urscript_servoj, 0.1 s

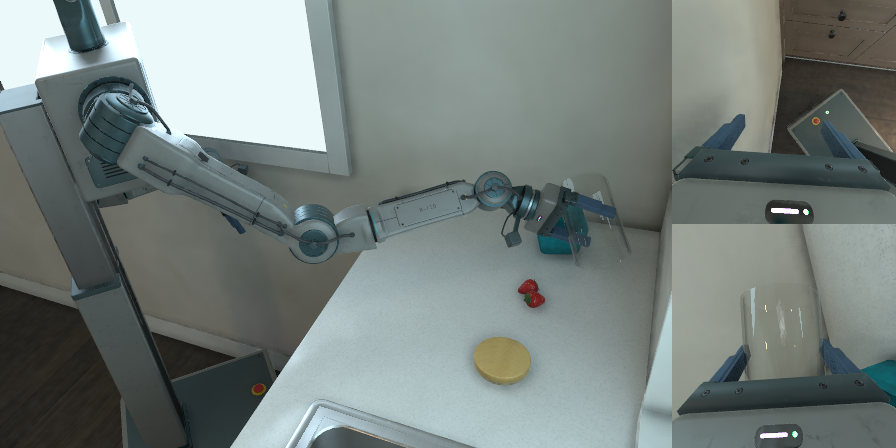R joints 46 19 50 -31 -36 156, 876 -570 1067, 76 -58 -31, -3 44 -90, 100. L joints -32 3 125 18 -72 138, 308 198 811, 35 -26 -90, -67 -74 -5, 110. Torso joints 857. Camera 171 -1330 1798, 20 79 -57, 94 -33 -12
servoj([0.8095, 0.3256, 0.8784, -0.5390, -0.6291, 2.7175]) # right
rq_move(24) # right
servoj([-0.5516, 0.0566, 2.1842, 0.3086, -1.2625, 2.4005]) # left
rq_move(0) # left
set_torso([0.857])

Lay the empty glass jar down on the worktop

servoj([0.7923, 0.3188, 0.9251, -0.5115, -0.6714, 2.6606]) # right
rq_move(47) # right
servoj([-0.5530, 0.0582, 2.1846, 0.3101, -1.2606, 2.4011]) # left
